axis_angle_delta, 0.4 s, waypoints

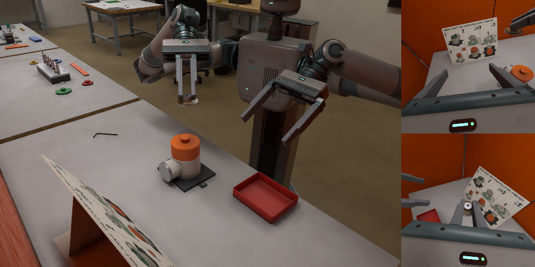R 716 89 354, 62 56 -56, 67 -74 0, 22. L 647 284 294, 81 -22 -54, -25 -97 1, 128. Base. Camera 1239 557 665, -66 -54 -52, -63 78 0

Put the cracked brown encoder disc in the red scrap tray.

right position: -6.6 10.1 -0.9; rotation: -0.21 0.11 0.97 0.5; gripper: 0.0
left position: 1.6 10.8 4.6; rotation: 0.05 0.01 1.00 6.3
base: 0.0 0.0 0.0
